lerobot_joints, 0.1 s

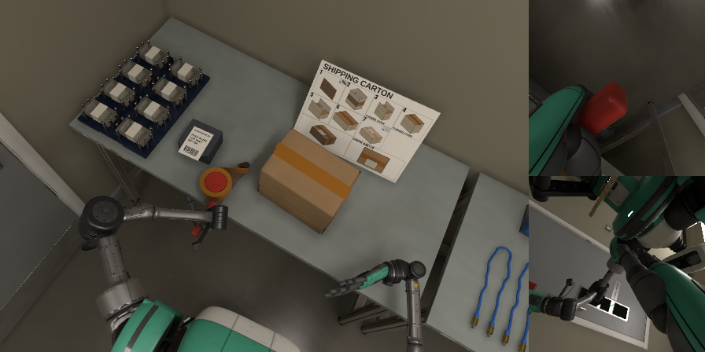R joints 54 48 -49 76 -24 101 5, 459 -139 981, 14 99 0, -98 14 14, 29, tips 55 104 74, 26 143 97, 4 153 102, -18 145 97, -39 121 88. L joints 105 56 -124 112 -117 82 150, 426 354 815, 9 89 -44, -4 45 89, 44, tips -27 20 106, 21 -41 65, 4 -37 65, -8 -32 62, -26 -84 90. Torso joints 228. Base. Camera 96 20 2122, 41 12 -91, 44 -90 8
{"right_j1.pos": 53.6, "right_j2.pos": 47.8, "right_j3.pos": -48.7, "right_j4.pos": 75.8, "right_j5.pos": -24.1, "right_j6.pos": 100.8, "right_j7.pos": 5.2, "right_grip.pos": 30, "right_thumb_x.pos": 55.4, "right_thumb_y.pos": 104.0, "right_thumb_z.pos": 73.9, "right_index_x.pos": 26.3, "right_index_y.pos": 143.1, "right_index_z.pos": 97.3, "right_middle_x.pos": 4.5, "right_middle_y.pos": 153.2, "right_middle_z.pos": 102.1, "right_ring_x.pos": -17.8, "right_ring_y.pos": 144.7, "right_ring_z.pos": 97.4, "right_little_x.pos": -39.1, "right_little_y.pos": 120.8, "right_little_z.pos": 88.1, "left_j1.pos": 105.3, "left_j2.pos": 56.5, "left_j3.pos": -124.1, "left_j4.pos": 112.3, "left_j5.pos": -116.9, "left_j6.pos": 82.2, "left_j7.pos": 149.9, "left_grip.pos": 46, "left_thumb_x.pos": -27.0, "left_thumb_y.pos": 20.1, "left_thumb_z.pos": 105.8, "left_index_x.pos": 21.0, "left_index_y.pos": -40.8, "left_index_z.pos": 65.3, "left_middle_x.pos": 4.5, "left_middle_y.pos": -37.2, "left_middle_z.pos": 65.4, "left_ring_x.pos": -8.5, "left_ring_y.pos": -32.1, "left_ring_z.pos": 62.5, "left_little_x.pos": -25.6, "left_little_y.pos": -83.8, "left_little_z.pos": 89.7, "t1.pos": 228.2, "forward.pos": 0.0, "left.pos": 0.0, "turn_left.pos": 0.0}

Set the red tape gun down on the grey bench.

{"right_j1.pos": 53.6, "right_j2.pos": 47.8, "right_j3.pos": -48.7, "right_j4.pos": 75.8, "right_j5.pos": -24.1, "right_j6.pos": 100.8, "right_j7.pos": 5.2, "right_grip.pos": 30, "right_thumb_x.pos": 56.2, "right_thumb_y.pos": 103.7, "right_thumb_z.pos": 74.0, "right_index_x.pos": 26.3, "right_index_y.pos": 143.2, "right_index_z.pos": 97.2, "right_middle_x.pos": 4.4, "right_middle_y.pos": 153.2, "right_middle_z.pos": 102.1, "right_ring_x.pos": -18.0, "right_ring_y.pos": 144.4, "right_ring_z.pos": 97.8, "right_little_x.pos": -40.1, "right_little_y.pos": 123.0, "right_little_z.pos": 85.0, "left_j1.pos": 105.2, "left_j2.pos": 56.1, "left_j3.pos": -124.3, "left_j4.pos": 112.2, "left_j5.pos": -117.0, "left_j6.pos": 82.5, "left_j7.pos": 149.7, "left_grip.pos": 47, "left_thumb_x.pos": -25.5, "left_thumb_y.pos": 21.6, "left_thumb_z.pos": 106.3, "left_index_x.pos": 21.1, "left_index_y.pos": -42.3, "left_index_z.pos": 63.3, "left_middle_x.pos": 4.4, "left_middle_y.pos": -37.7, "left_middle_z.pos": 64.0, "left_ring_x.pos": -8.5, "left_ring_y.pos": -32.8, "left_ring_z.pos": 59.5, "left_little_x.pos": -25.3, "left_little_y.pos": -84.0, "left_little_z.pos": 90.0, "t1.pos": 228.0, "forward.pos": 0.0, "left.pos": -0.1, "turn_left.pos": 0.0}
